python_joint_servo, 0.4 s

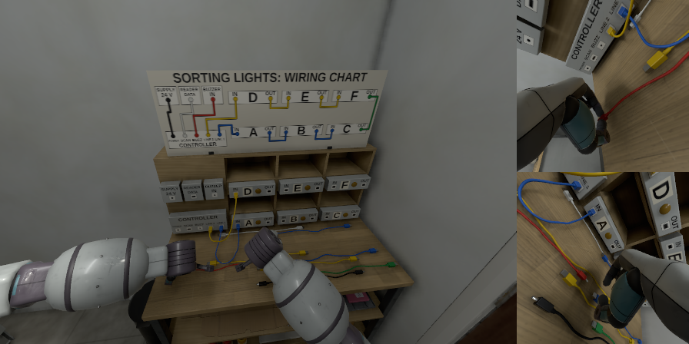R joints 37 15 -40 111 -14 -99 19, 643 -86 54, 6 -46 -88, 99 12 0, 11, tips 24 36 133, 26 81 135, 9 54 93. L joints 76 55 -93 116 24 -96 77, 588 332 26, -15 45 -88, -95 -31 0, 0, tips 24 -43 133, 27 -71 135, 9 -55 84. Torso joints 540. Base. Head 0 29. Camera 156 0 695, 88 0 -48, 0 -100 0
right.servo_j([0.642, 0.259, -0.700, 1.939, -0.252, -1.725, 0.324])
right.gripper.move(0.011)
right.move_thumb(0.024, 0.036, 0.133)
right.move_index(0.026, 0.081, 0.135)
right.move_middle(0.009, 0.054, 0.093)
left.servo_j([1.333, 0.962, -1.625, 2.026, 0.421, -1.675, 1.338])
left.gripper.move(0.000)
left.move_thumb(0.024, -0.043, 0.133)
left.move_index(0.027, -0.071, 0.135)
left.move_middle(0.009, -0.055, 0.084)
torso.move(0.540)
base.move(0.000, 0.000, 0.000)
head.move(-0.001, 0.501)

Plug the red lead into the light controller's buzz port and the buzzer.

right.servo_j([0.643, 0.248, -0.709, 1.933, -0.261, -1.729, 0.328])
right.move_index(0.026, 0.080, 0.135)
right.move_middle(0.008, 0.054, 0.093)
left.servo_j([1.322, 0.993, -1.626, 2.056, 0.411, -1.672, 1.343])
left.move_thumb(0.024, -0.045, 0.132)
left.move_index(0.027, -0.068, 0.134)
left.move_middle(0.009, -0.055, 0.083)
